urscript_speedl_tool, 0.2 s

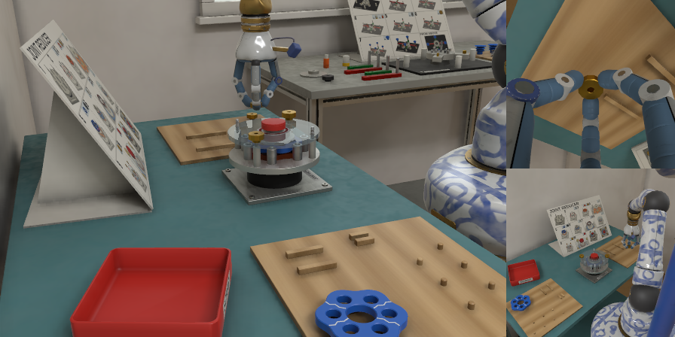R 0 277 1125, -1 100 1, -88 0 -47, 20, tips 0 -17 146, 14 9 146, -17 10 146. Base. Camera 361, -1 36 93, 100 3 0

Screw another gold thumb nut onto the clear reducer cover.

speedl(in_tool([0.125, 0.110, -0.090, -0.02, 0.00, -2.06]), a=5)
rq_move(247)
set_thumb([0.000, 0.000, 0.000])
set_index([0.000, 0.000, 0.000])
set_middle([0.000, 0.000, 0.000])
set_base([0.000, 0.000, 0.00])
